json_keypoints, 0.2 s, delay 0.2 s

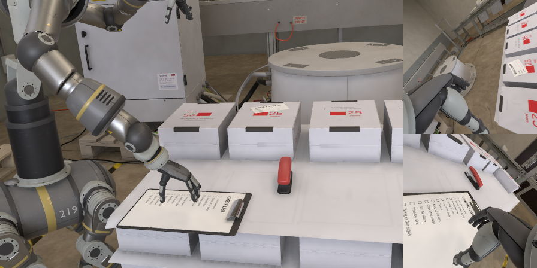R 224 -640 664, -7 5 -100, 93 -35 -8, 67, tips 12 -1 104, 18 79 105, 3 79 105, -11 79 102, -23 78 91. L 591 -94 1047, 0 0 -100, -100 0 0, 81, tips 13 10 103, 18 -89 104, 3 -89 105, -11 -90 102, -24 -88 86. Camera -294 -1655 1222, 48 81 -33, 84 -54 -9
{"right": {"points": [231.9, -646.0, 783.5, 183.0, -624.8, 667.6, 264.3, -654.8, 660.4], "thumb": [12.2, -0.6, 104.5], "index": [17.7, 78.7, 105.4], "middle": [3.4, 79.1, 105.3], "ring": [-10.8, 79.3, 102.2], "little": [-22.7, 77.8, 90.6]}, "left": {"points": [590.7, -94.5, 1167.3, 540.2, -94.4, 1047.4, 640.8, -94.5, 1047.3], "thumb": [12.6, 10.3, 103.3], "index": [17.7, -89.0, 104.3], "middle": [3.3, -89.5, 105.3], "ring": [-10.5, -90.1, 102.1], "little": [-23.6, -87.9, 85.7]}}

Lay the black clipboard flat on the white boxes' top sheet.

{"right": {"points": [191.1, -673.8, 770.3, 152.9, -646.3, 651.2, 225.5, -698.4, 649.4], "thumb": [12.3, -0.7, 104.5], "index": [17.7, 80.7, 105.4], "middle": [3.4, 80.6, 105.3], "ring": [-10.8, 80.5, 102.2], "little": [-23.0, 81.1, 89.2]}, "left": {"points": [590.7, -94.6, 1167.0, 540.2, -94.4, 1047.1, 640.8, -94.5, 1047.0]}}
